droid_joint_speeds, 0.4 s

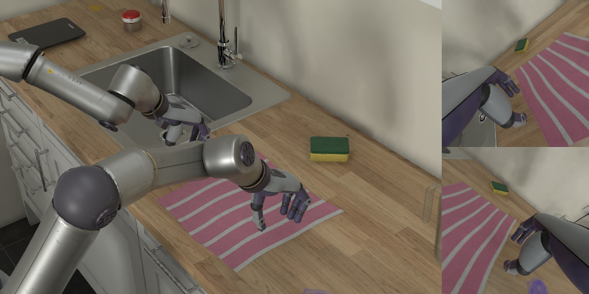R joints -14 26 98 -46 30 38, 605 -197 94, 0 0 -100, 100 8 0, 49, tips 17 18 137, 25 83 138, 5 84 138, -15 85 134. L joints -26 27 107 -64 37 73, 570 103 89, -1 0 -100, -100 -8 1, 49, tips 17 -19 137, 25 -84 138, 5 -84 138, -15 -84 134. Camera -16 -1074 1042, 40 71 -58, 85 -52 -4

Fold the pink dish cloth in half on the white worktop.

[0.02, 0.02, -0.02, 0.00, -0.01, -0.01, 0.60, 0.000, 0.012, 0.000, -0.002, -0.004, -0.002, 0.000, -0.001, 0.000, 0.000, 0.000, 0.000, 0.00, 0.03, -0.02, -0.01, -0.01, 0.01, 0.61, 0.000, -0.010, 0.000, 0.001, 0.002, 0.000, 0.000, 0.001, 0.000, 0.000, 0.000, 0.000]
